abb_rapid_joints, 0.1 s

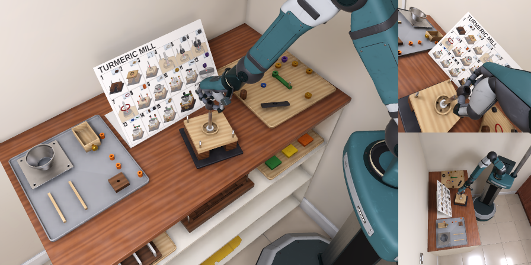R joints 40 33 121 -11 4, 471 -320 179, 3 3 -100, 73 -69 0, 14, tips 17 26 107, 17 65 108, 6 45 63. Torso joints 861. Base. Camera 516 454 1029, -1 -62 -78, -100 3 -1
MoveAbsJ [39.9,33.2,121.0,-11.4,4.2], vmax, fine, tool0;
g_MoveTo 13.6;
Set_thumb [17.1,26.3,107.0];
Set_index [17.4,65.3,108.3];
Set_middle [6.2,44.7,62.9];
Set_torso [861.3];
Set_base [0.0,0.0,0.0];

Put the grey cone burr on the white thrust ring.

MoveAbsJ [39.9,34.1,120.9,-12.2,4.2], vmax, fine, tool0;
g_MoveTo 0.0;
Set_thumb [17.2,30.9,104.2];
Set_index [18.4,58.4,105.4];
Set_middle [6.2,44.7,62.8];
